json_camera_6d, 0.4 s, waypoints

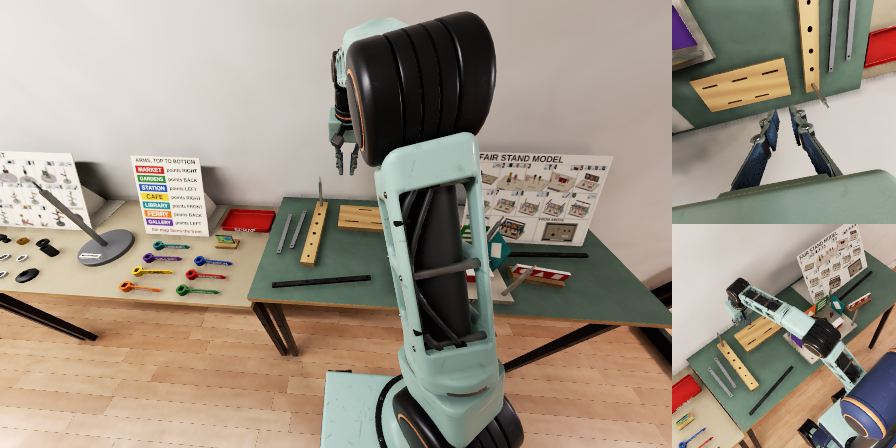R 33 -175 701, 2 50 87, -100 -4 5, 21. Base. Camera 618, 0 -70 -72
{"arm": {"position": [0.033, -0.175, 0.701], "rotation": [-0.062, 0.866, -0.496, -0.998, -0.043, 0.049], "gripper": 0.021}, "base": [0.000, 0.000, 0.000]}

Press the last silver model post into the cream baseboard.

{"arm": {"position": [-0.046, -0.201, 0.756], "rotation": [-0.060, 0.872, -0.485, -0.998, -0.045, 0.043], "gripper": 0.021}, "base": [0.000, 0.000, 0.000]}
